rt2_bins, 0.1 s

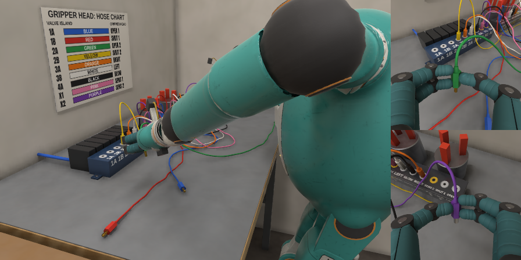R 537 -434 117, 66 28 -70, 43 -90 5, 7, tips 0 -12 128, 12 12 131, -12 12 130. L 441 270 116, 69 -55 -47, -64 -77 -4, 7, tips 0 13 129, 12 -11 131, -12 -11 130. Base. Camera 68 878 391, 34 -88 -32, -93 -36 -1

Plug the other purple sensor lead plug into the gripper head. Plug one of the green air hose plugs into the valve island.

0 129 133 128 133 117 127 255 128 128 128 128 128 128 128 128 128 135 123 128 124 121 132 254 128 128 128 128 128 128 128 128 128 128 128 128
